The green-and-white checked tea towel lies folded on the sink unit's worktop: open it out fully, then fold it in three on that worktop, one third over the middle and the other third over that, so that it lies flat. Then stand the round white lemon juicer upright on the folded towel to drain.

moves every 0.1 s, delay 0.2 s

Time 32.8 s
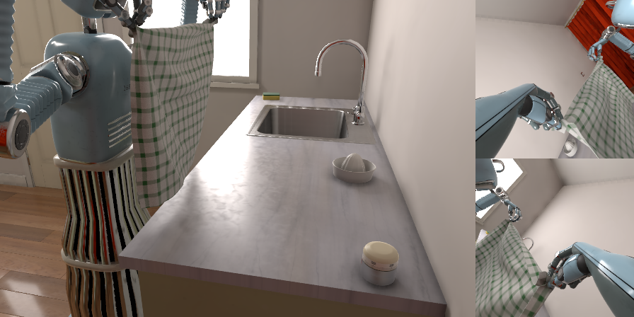C522 R443506449534590526571457555000t515578627i525590628m506591628r489590622l473593606e389553408 L474505585519592464458540581000t516421626i525407628m507404628r489410622l472407606e438549649

R495501501 L495501501
R499500500
hold
hold
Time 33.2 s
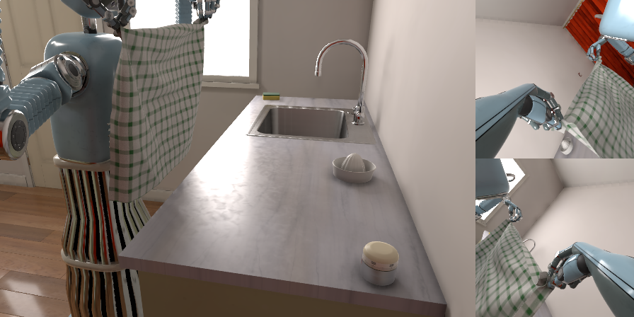C522 R438506450534590526571457556000t515578627i525590628m506591628r489590622l473593606e388553408 L469506586517592465459539582000t516421626i525407628m507404628r489410622l472407606e438549649

hold
hold
hold
hold
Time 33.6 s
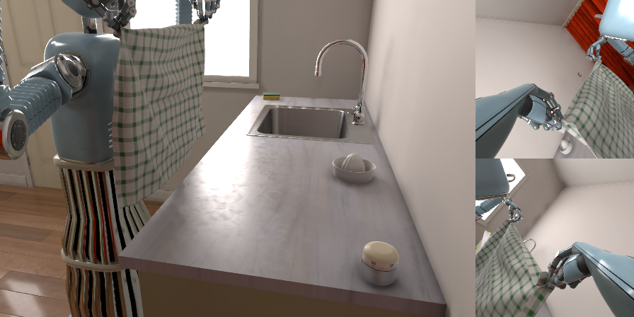C522 R438506450534590526571457556000t515578627i525590628m506591628r489590622l473593606e388553408 L469506586517592465459539582000t516421626i525407628m507404628r489410622l472407606e438549649

hold
hold
hold
hold
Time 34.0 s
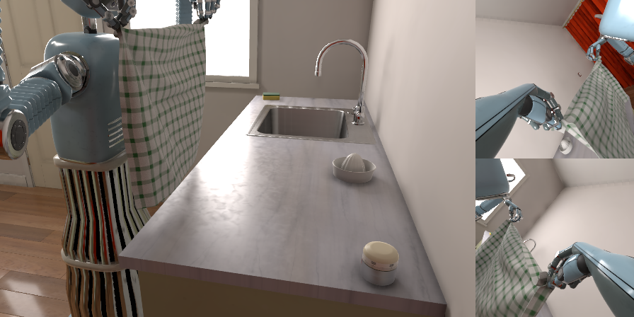C522 R438506450534590526571457556000t515578627i525590628m506591628r489590622l473593606e388553408 L469506586517592465459539582000t516421626i525407628m507404628r489410622l472407606e438549649

hold
hold
hold
hold
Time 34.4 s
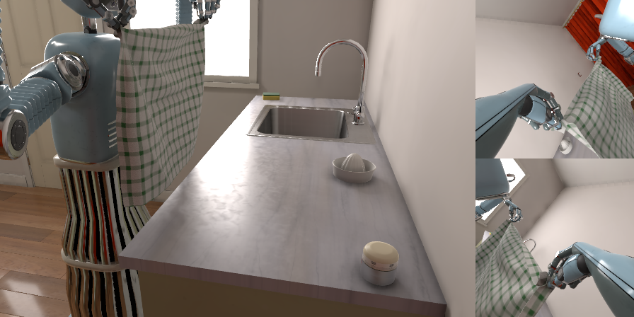C522 R438506450534590526571457556000t515578627i525590628m506591628r489590622l473593606e388553408 L469506586517592465459539582000t516421626i525407628m507404628r489410622l472407606e438549649

hold
hold
R500510500 L500510500501500500500
R501521499499501501500 L501521500
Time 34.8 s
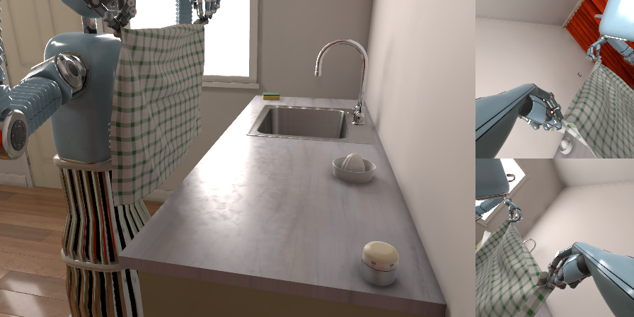C522 R438506450534590526571457556000t515578627i525590628m506591628r489590622l473593606e388553408 L469506586517592465459539582000t516421626i525407628m507404628r489410622l472407606e438549649

R502530499499502501500 L502529501502501501500
R502535499499503501500 L503535501e495529496
R504537498499503502500 L505537500502500501500
R509537496499502502500e490531511 L509537499503500502500
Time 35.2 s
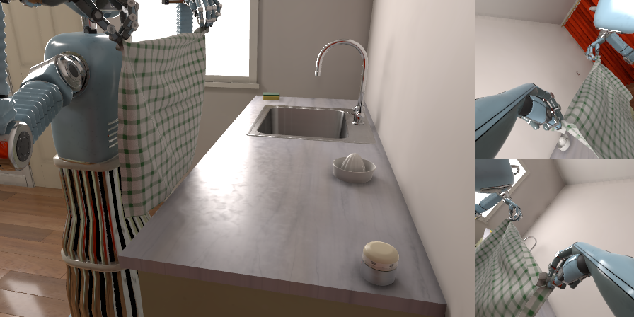C522 R439516450533591525573458554000t515578627i525590628m506591628r489590622l473593606e389565410 L470516586516593467459536584000t516421626i525407628m507404628r489410622l472407606e437561648

R516537495499502502500e485529512 L516537498
R521537494e491527513 L522537496502499501500
R527535494498501501500e500524513 L528535494503499501500
R532533493498501501500e506520512 L532533493503499501500
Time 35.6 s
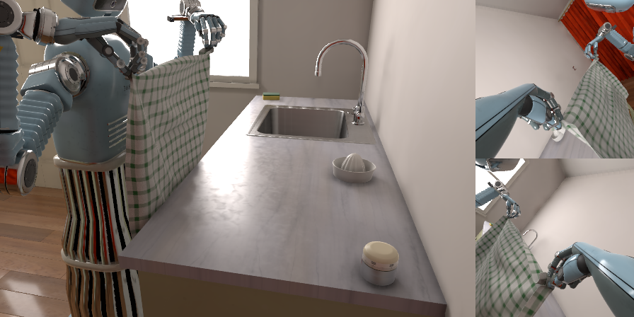C522 R444533448532592523576461552000t515578627i525590628m506591628r489590622l473593606e385579416 L475533586514594470458533585000t515421626i525407628m507404628r489410622l472407606e435574644

R534531492499501502500 L534532493502499501500
R535530492499501502500 L535530492502499500500
R536529492498501501500 L536529492503499500500
R536528492497500502500 L537528492
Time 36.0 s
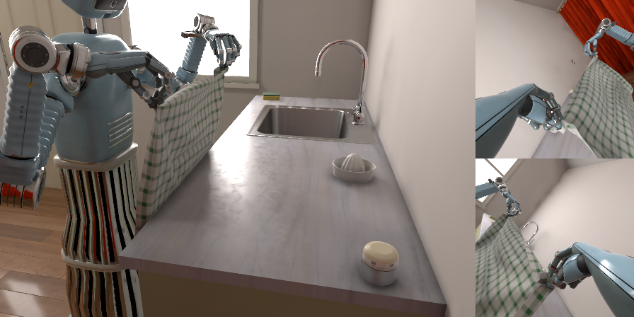C522 R458549445529593521577464552000t515578627i525590628m506591628r489590622l473593606e388587421 L490549582512596473457529585000t515421626i525407628m507404628r489410622l472407606e437580640

R536527492497500502500 L538527492502498501500
R537526491497500502500 L539526492503498501500
R537524491497500503500 L539524491503499500500
R537524492497500504500e523498503 L540524491503499500500
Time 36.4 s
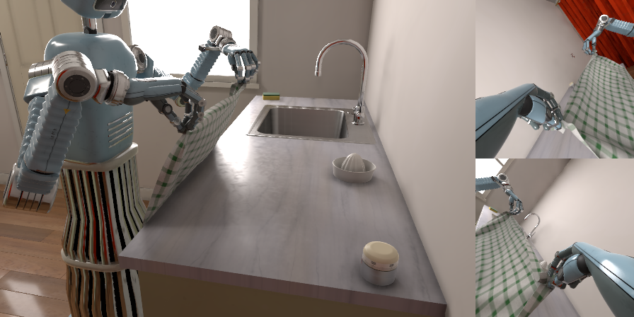C522 R474562441526595518578469554000t515578627i525590628m506591628r489590622l473593606e393589423 L506562579511597477455525586000t515420626i525407628m507404628r489410622l472407606e442582635

R538524492497499503500 L541524492503498500500
R538524492497499503500 L540524492502498501500
R538523491496500503500 L540523491502499501500
R538523491496500503500 L540523492503499500500
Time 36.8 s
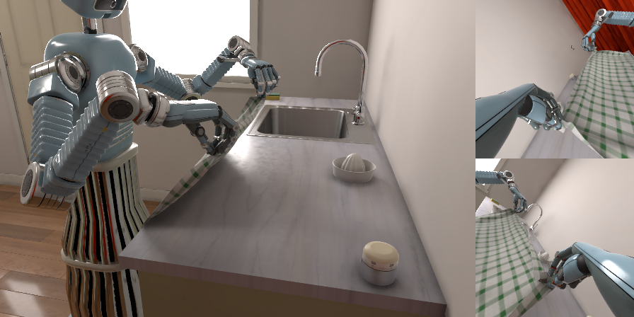C522 R490573438519597515578476557000t515578627i525590628m506591628r489590622l473593606e404587424 L524573574509598481454521587000t515420626i525407628m507404628r489410622l472407606e451582629

R538524491497501503500 L540524492503497500500
R537524491497502503500 L540524492503496500500
R533522492497503502500 L536522493502496500500
R530520493498504501500 L532520494502495500500
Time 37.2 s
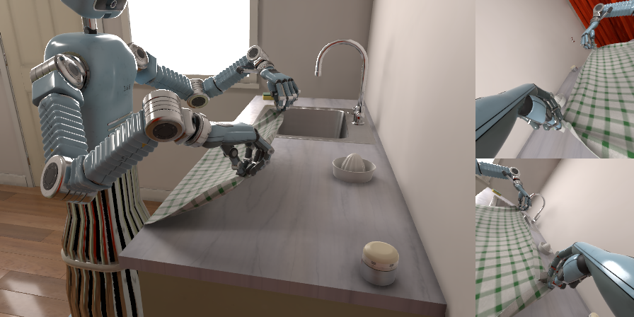C522 R507585434513598511579483558000t515578627i525590628m506592628r489590622l473593606e415583426 L541585570507599485453516587000t515420626i525407628m507404628r489410622l472407606e460580620

R528518493498505501500 L528518495502494500500
R527518493498506501500 L527517495502494499500
R526518493498507501500 L526518495501494499500
R525518494499507501500 L526518496501493500500
